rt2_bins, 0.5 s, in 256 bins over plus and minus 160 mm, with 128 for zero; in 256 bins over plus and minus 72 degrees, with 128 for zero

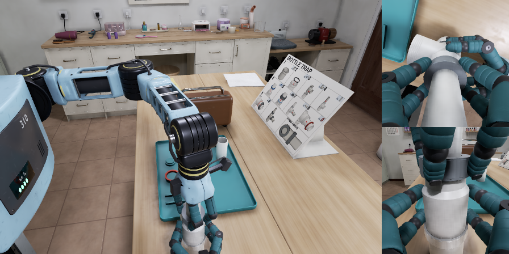R 451 -77 90, -2 100 0, 100 2 0, 46, tips 19 -31 131, 19 31 131, -19 31 131, -19 -30 131. L 452 -75 144, 0 0 -100, 37 -93 0, 31, tips 19 23 130, 19 -24 130, -19 -24 131, -19 24 130. Base. Camera 398 -419 608, 12 83 -55, 99 -15 -1

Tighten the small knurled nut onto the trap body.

0 128 128 128 128 128 128 184 128 128 128 128 128 128 128 128 128 128 128 128 128 128 127 128 128 39 217 128 128 128 128 128 128 128 128 128 128 128 128 128 128 128
